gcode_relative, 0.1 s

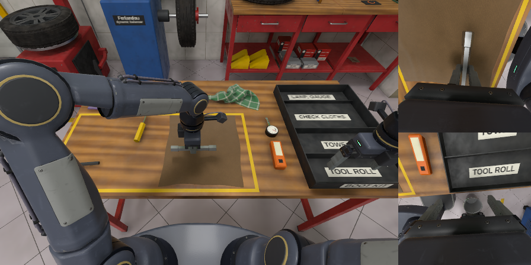R 294 -432 150, 0 0 -100, 0 -100 0, 110. L 404 20 73, 0 0 -100, -100 -2 0, 18. Base. Head 0 52. Camera 47 -1 617, 61 0 -79, 0 -100 0

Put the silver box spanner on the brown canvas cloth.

T2 G91 G1 X-3.6 Y-8.8 Z-7.2 A0.0 B0.0 C0.0 S0.0
